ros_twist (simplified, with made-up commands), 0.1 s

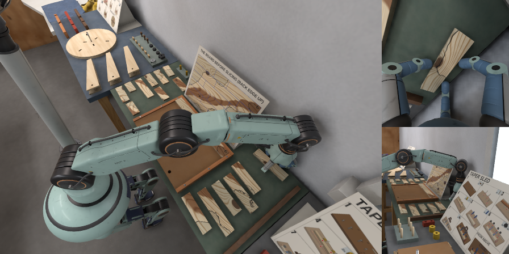R 615 -249 8, 5 1 -100, 97 23 5, 57, tips 0 -36 138, 32 19 138, -32 19 138. Base. Camera 209 -352 693, 23 49 -84, 90 -44 0

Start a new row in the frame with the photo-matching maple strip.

twist: {linear: {x: 0.003, y: 0.001, z: -0.015}, angular: {x: 0.00, y: 0.00, z: 0.00}}
gripper: {position: 0.047}
thumb: {thumb_x: 0.000, thumb_y: -0.015, thumb_z: 0.015}
index: {index_x: 0.018, index_y: 0.011, index_z: 0.016}
middle: {middle_x: -0.018, middle_y: 0.011, middle_z: 0.016}
cmd_vel: {linear: {x: 0.000, y: 0.000}, angular: {z: 0.00}}
